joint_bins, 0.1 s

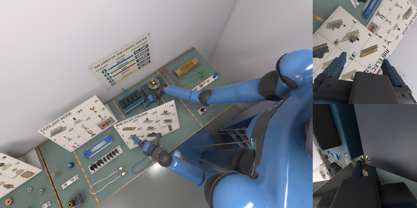R joints -8 23 48 51 -52 4, 617 -2 45, 33 67 -67, -23 -63 -74, 16. L joints 7 -25 133 7 -53 93, 455 240 240, 82 0 -57, 56 20 81, 94. Torso joints 804. Base. Camera 289 225 1157, 22 -24 -94, -82 -57 -5

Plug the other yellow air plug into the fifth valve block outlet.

128 130 125 129 128 127 1 128 128 128 128 128 128 255 128 128 128 128
